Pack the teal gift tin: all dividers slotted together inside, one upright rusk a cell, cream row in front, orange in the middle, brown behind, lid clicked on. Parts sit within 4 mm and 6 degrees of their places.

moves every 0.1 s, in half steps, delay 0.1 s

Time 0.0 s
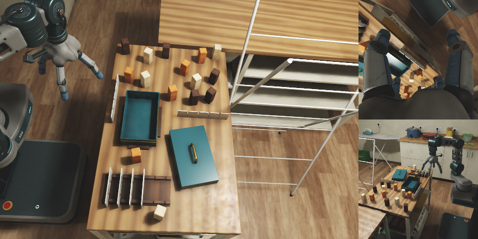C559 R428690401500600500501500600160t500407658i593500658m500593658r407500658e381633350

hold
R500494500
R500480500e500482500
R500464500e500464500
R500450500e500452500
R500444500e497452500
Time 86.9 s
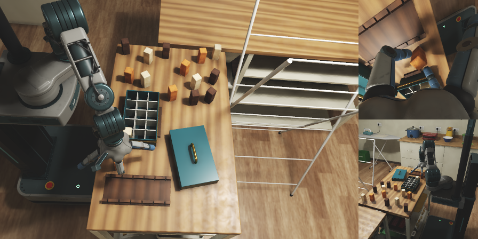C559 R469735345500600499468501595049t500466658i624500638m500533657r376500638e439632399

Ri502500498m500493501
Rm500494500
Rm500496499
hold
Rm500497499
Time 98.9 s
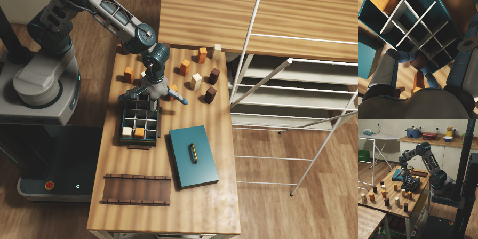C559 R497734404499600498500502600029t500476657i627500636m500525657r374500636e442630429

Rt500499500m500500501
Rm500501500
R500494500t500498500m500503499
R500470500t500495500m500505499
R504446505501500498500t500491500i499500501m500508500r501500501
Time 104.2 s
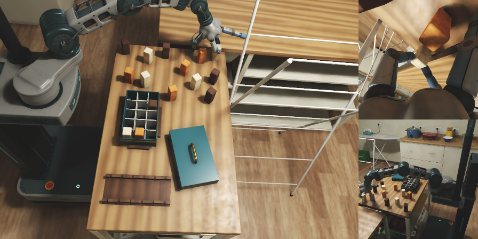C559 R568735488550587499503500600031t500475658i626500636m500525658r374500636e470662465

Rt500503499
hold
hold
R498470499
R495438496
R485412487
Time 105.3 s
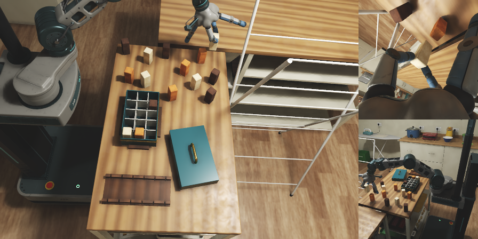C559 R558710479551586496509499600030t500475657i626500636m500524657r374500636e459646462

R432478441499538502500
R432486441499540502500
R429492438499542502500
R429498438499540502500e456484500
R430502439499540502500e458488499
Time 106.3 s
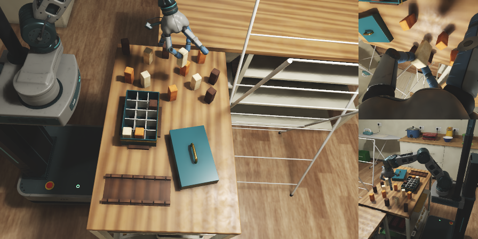C559 R522705447536587466570499572030t500475657i626500636m500524657r374500636e433632459

R431502438499540502500
R430500437499540502500
R430502437499542502500
R431502438499540502500
R433502439499540502500
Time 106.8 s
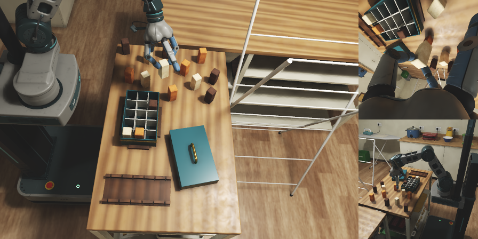C559 R503705431522587455591499542030t500475657i626500636m500524657r374500636e426628456

R430504439499540502500
R431508438499540502500e486502485
R431512438499538502500
R431520438499534502500
R435530440500528500500
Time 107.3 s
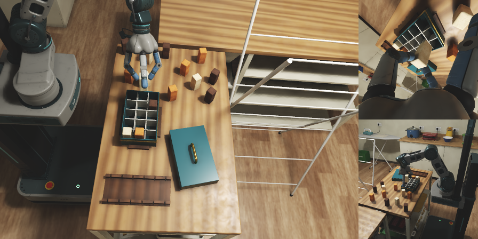C559 R485707415505587450600500509030t500475657i626500636m500524657r374500636e420627451

R448546452502518501500
R462554467
R480540483
R494518495
hold
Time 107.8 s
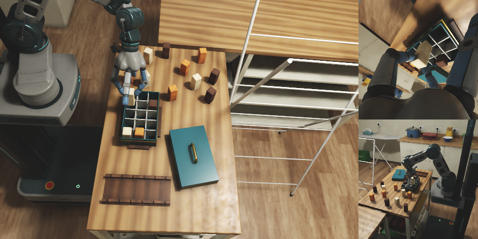C559 R475717405499587450600500498030t500475657i626500636m500524657r374500636e417626446

hold
hold
R500502500
R500506500503498500500
R500516500
R501528498
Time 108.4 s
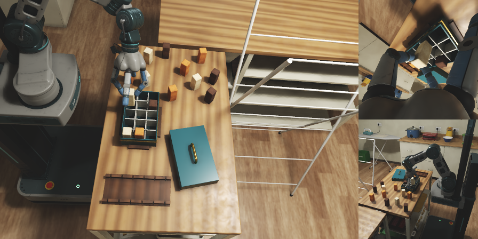C559 R475718406499587451600500499030t500475657i626500636m500524657r374500636e417626446

R503546500
R500556500
R498556499
R500546500
R500528500
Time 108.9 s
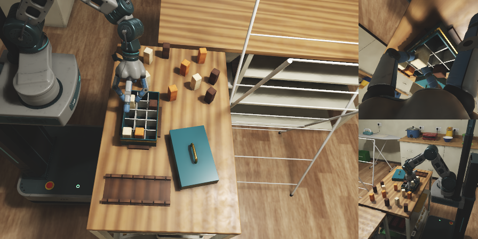C559 R475730405499587451600500499030t500475657i626500636m500524657r374500636e422629446

R500514500
hold
hold
hold
Rt500501500m500500501
Rt500501500m500501500
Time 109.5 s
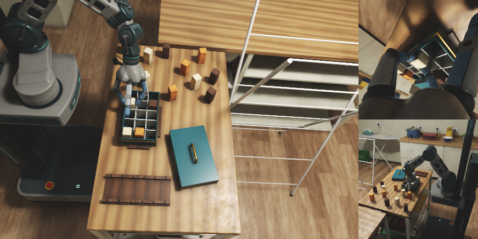C559 R475734405500587451600500499030t500476657i626500636m500524657r374500636e424631446

Rt500498500m500502500
R500494500t500495500m500504499
R500470500t500490500i499500501m500509500r501500501e478494499
R500444503501500498500t500492500m500508500
R507426517506500499500i498500502m500505500r502500502
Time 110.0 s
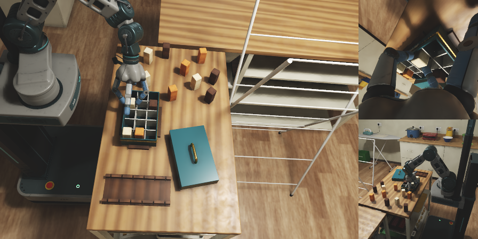C559 R475732405500587451600500499039t500471658i626500636m500529657r374500636e422630446

R517422537512500501500t500499500
R530436561516500502500
R536454580517500500500
R539470593517502500500
R541482597516502502500
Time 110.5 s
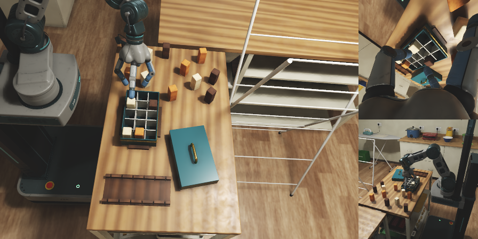C559 R480715418501592461600499500049t500466658i625500638m500534657r376500638e417626448

R544490596516500502500
R544496596517500500500
R543498598518500499500e526522522
R543500598517500500500
R543502598517500500500
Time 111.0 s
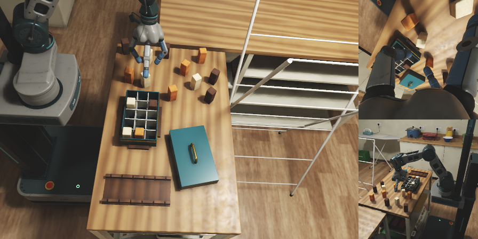C559 R491712443500597474600500499049t500466658i625500638m500534657r376500638e424629454

R543506598517500500500
R543510598518500499500
R541514597518500499500
R543522593518500499500e535544516
R540534588518498499500
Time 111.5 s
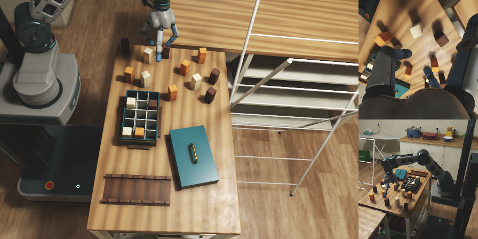C559 R501713469500599488600500499049t500466658i625500638m500534657r376500638e434635460

R529548568517498500500
R520556544514500501500
R510542520
R503520507
hold
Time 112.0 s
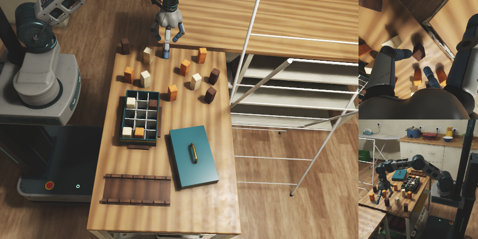C559 R508724484499600499600501499049t500466658i625500638m500534657r376500638e441645463

R501502498
R501500498501500498500
hold
hold
R501524498500502500500
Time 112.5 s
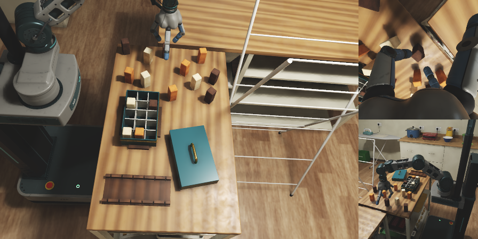C559 R508725484500600500600500499049t500466658i625500638m500534657r376500638e441645462

R501544496501502498500
R501548496501502498500
R501534498
R500522500
R500510500
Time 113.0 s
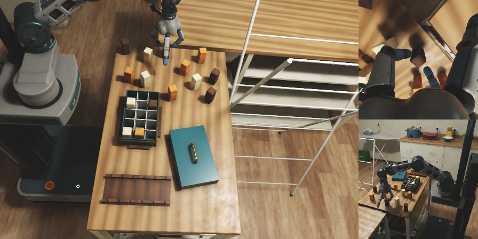C559 R508733484501600500600499498049t500466658i625500638m500534657r376500638e442647462

hold
hold
R500500500
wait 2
Rt500510500i502500497m500493501r498500498
hold
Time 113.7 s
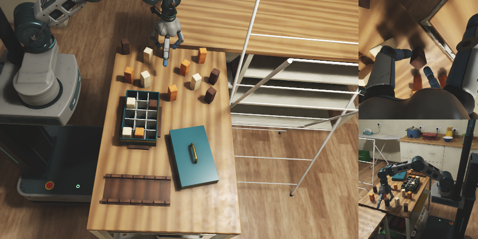C559 R508734484501600500600499498048t500466658i625500638m500533657r376500638e442648462

Ri501500498m500493500
Rm500495499
Ri503500498
hold
Rm500496499
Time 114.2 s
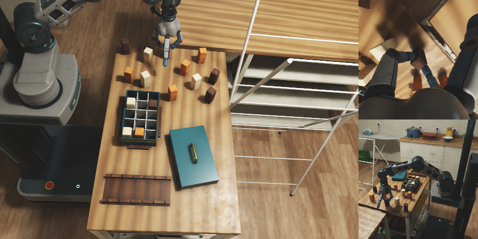C559 R508734484501600500600499498032t500475658i625500637m500526658r374500636e442648462

Rt500501499m500495499
Ri502500498m500494499
Rt500502499m500494499
Rt500503499
Rt500504499i501500498m500495498
hold
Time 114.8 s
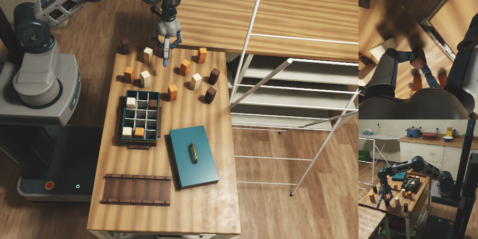C559 R508734484501600500600499498030t500475658i628500634m500523658r374500636e442648462

R501486498
R500458497e492490497
R499432484e485480489
R493418465
R491422441
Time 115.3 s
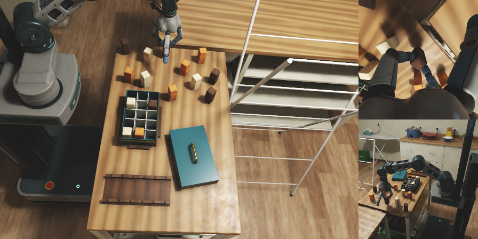C559 R508727483501600501600499498029t500475658i624500638m500524658r374500636e440645461

R486436421
R482454405
R482470398
R482482395499498502500e479484458
R483492394
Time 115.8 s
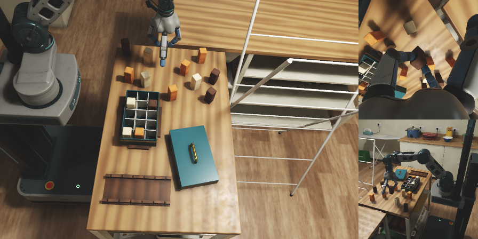C559 R504712462501600501600499498029t500475658i624500638m500524658r374500636e433635451

R482496393
R482498393
R482500393
R482500393
R484502399e496498465
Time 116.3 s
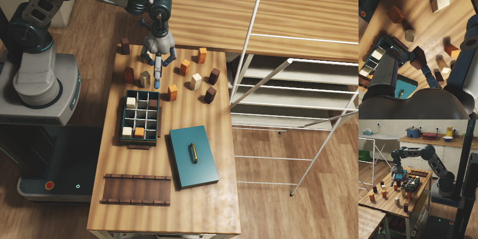C559 R500711434501600501600499499029t500475658i624500638m500524658r374500636e429631440

R485504412e498504469
R489504440
R496506472
hold
hold
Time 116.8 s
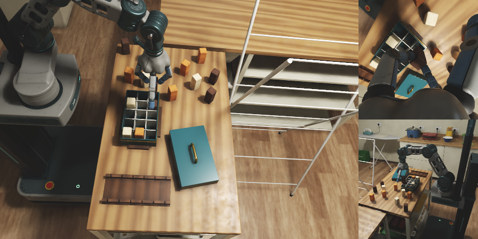C559 R497712415501600501600499499029t500475658i624500638m500524658r374500636e428631434

hold
hold
R502508501501498498500
R502518501
R502536501
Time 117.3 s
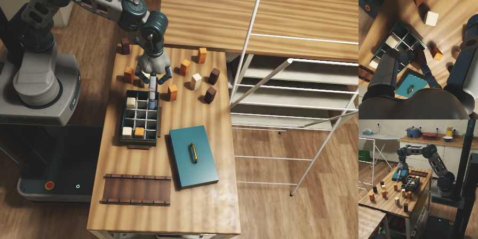C559 R497713416501600501600499499029t500475658i624500638m500524658r374500636e428631434

R500552500
R500564500
R500566500
R500560500
R500550500
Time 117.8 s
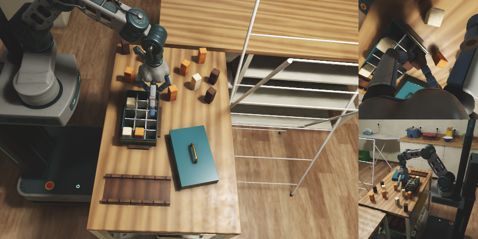C559 R497726416501600501600499500029t500475658i624500638m500524658r374500636e431635433

R498532499e504516495
R500514500
hold
hold
Rt500501500i502500498m500501500
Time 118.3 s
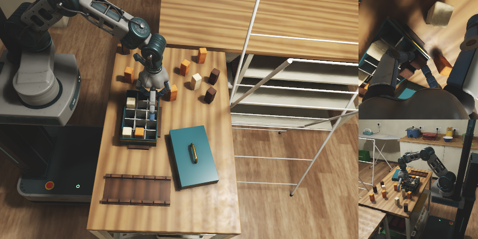C559 R497734416501600501600499500029t500475658i624500638m500524658r374500636e433638432

Rt500501500i501500499m500501500
Rt500499500i501500500
R500494500t500497500i501500500m500502500
R500470500t500494500i499500500m500504500
R499446504t500490499i499500501m500510499r501500501
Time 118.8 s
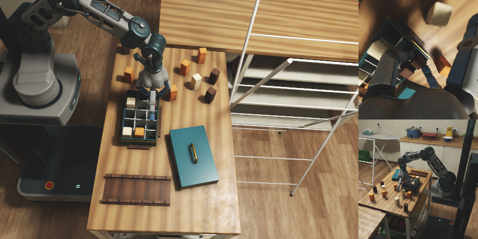C559 R497733416501600501600499500034t500473658i625500637m500526658r374500636e433637432

R495436531500506500500t500493499m500508499
R490440562500514500500t500497500r502500502
R485458588500518500500
R484476600499518502500
R485490605500518503500e476500537
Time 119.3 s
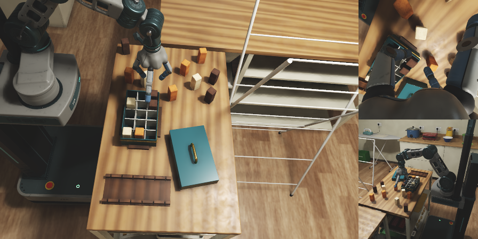C559 R494719430502600500599498490049t500466658i624500638m500534657r375500638e426631437

R483496609500518503500m500499500
R481500608502518501500
R482504606500518500500
R482508606500516500500
R483512601502516501500
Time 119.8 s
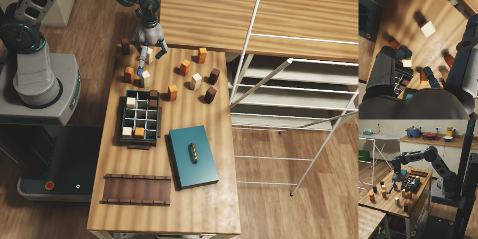C559 R490719458501600500596499473048t500466658i624500638m500534657r376500638e422631448

R487524587502514501500
R491534563502512501500e505520524
R494526535e503522512
R499512512e500510503
hold
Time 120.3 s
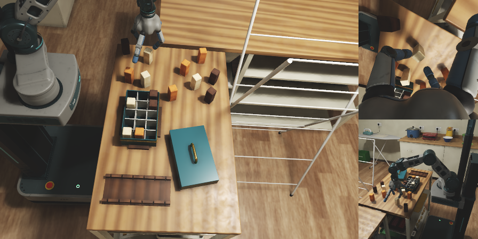C559 R487724475500600500593500464048t500466658i624500638m500533657r376500638e422635455

R501502498500500500500
hold
hold
hold
R501522496500504500500
R500542493500506500500
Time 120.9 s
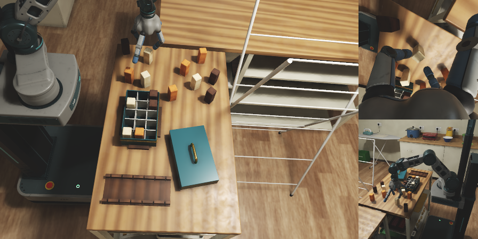C559 R487725475500600500593500464048t500466658i624500638m500533657r376500638e422635455

R502546494
R502536497
R500522500
R500510500
hold
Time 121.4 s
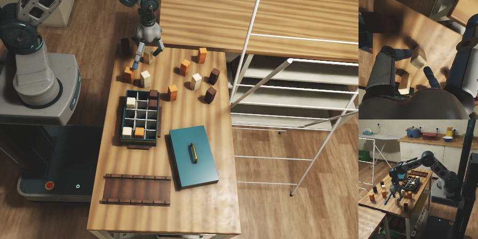C559 R488734474500600500592500461048t500466658i624500638m500533657r376500638e425638456

hold
R500500500500502500500
hold
hold
Rt500509500i503500497m500494501r498500498
hold
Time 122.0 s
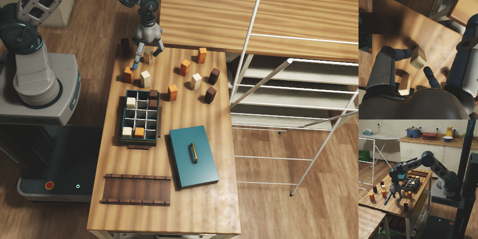C559 R488734474500600500592500460048t500466658i624500638m500533657r376500638e425638456

Rm500493501
Ri501500499m500494500
Rm500496499
Rt500501500
Rm500498499
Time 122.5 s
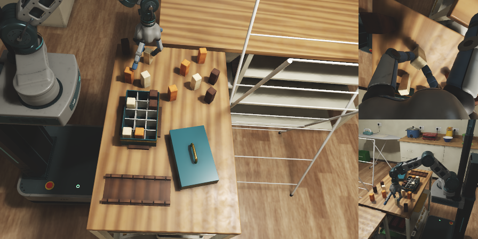C559 R488734474500600500592500460032t500475658i627500635m500526658r374500636e425638456

Rt500502499m500497499
Rt500503498m500496498
Rm500495498
Rt500503498
Rt500503499m500495498
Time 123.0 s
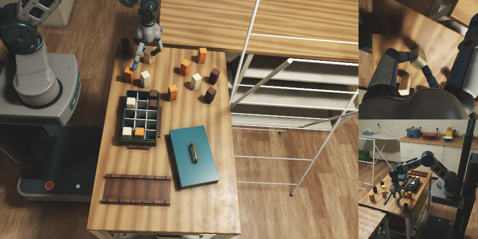C559 R488734474500600500592500460030t500476657i627500635m500525657r374500636e425638456

Rm500494498
R498484499500498500500
R498456496500494500500
R496430485500490500500
R492416467500486500500
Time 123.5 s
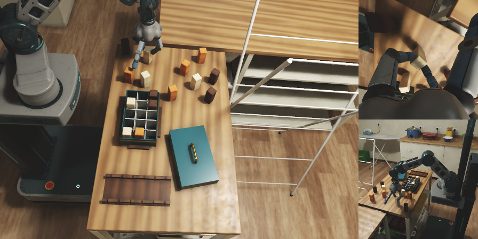C559 R487730474500600500593500462029t500476657i627500635m500524657r374500636e424636455

R487418443500484500500
R483432421500482500500e463472463
R479454403499482502500e467478461
R476472396499482502500e469482460
R476488394499484502500
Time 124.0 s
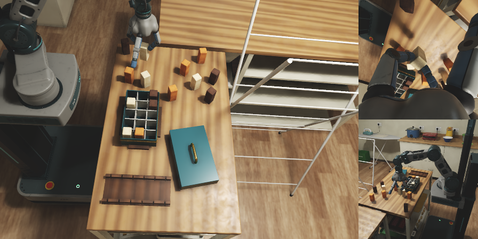C559 R484712458501600500597499476029t500476657i627500635m500524657r374500636e414628447

R474496392499482502500
R474500390499482502500
R475500391499482502500
R477502399499484502500
R480504411499488502500e504486488
